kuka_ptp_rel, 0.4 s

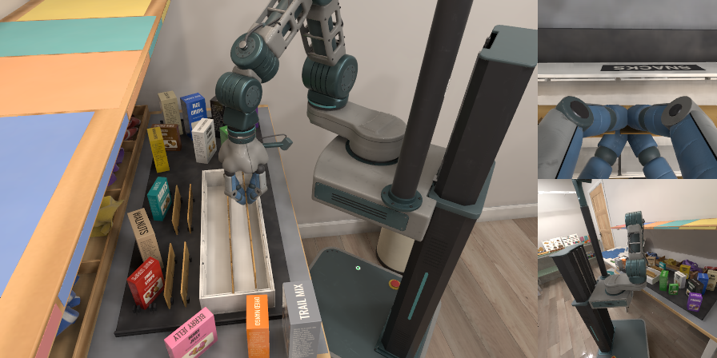R joints 11 -93 17 116 -3 46 0, 259 319 114, -3 3 -100, 10 100 2, 4, tips 0 -11 157, 11 0 157, 0 12 157, -12 0 157. Torso joints 591. Base. Camera -158 868 704, 42 -66 -62, -85 -53 -1

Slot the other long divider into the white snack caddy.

PTP_REL {A1 -0.47, A2 -0.19, A3 0.47, A4 0.13, A5 1.17, A6 0.00, A7 -0.26}
GRIP(0.0)
SET_thumb({thumb_x 0.0, thumb_y -1.1, thumb_z 0.4})
